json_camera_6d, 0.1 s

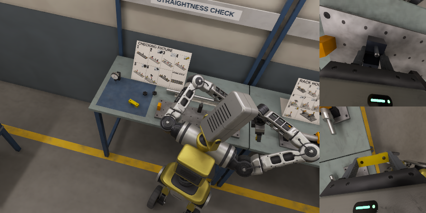R 584 161 1373, 25 66 71, -26 75 -61, 80. L 435 114 1617, -8 61 79, -97 -23 9, 40. Base. Camera 1348, 8 -61 -79
{"right": {"position": [0.584, 0.161, 1.373], "rotation": [0.932, 0.037, -0.361, -0.265, 0.750, -0.606], "gripper": 0.080}, "left": {"position": [0.435, 0.114, 1.617], "rotation": [-0.237, 0.756, -0.610, -0.969, -0.233, 0.087], "gripper": 0.040}, "base": [0.000, 0.000, 0.000]}

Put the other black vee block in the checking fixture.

{"right": {"position": [0.584, 0.161, 1.372], "rotation": [0.932, 0.037, -0.361, -0.265, 0.750, -0.606], "gripper": 0.069}, "left": {"position": [0.436, 0.113, 1.617], "rotation": [-0.237, 0.757, -0.609, -0.969, -0.232, 0.087], "gripper": 0.001}, "base": [0.000, 0.000, 0.000]}
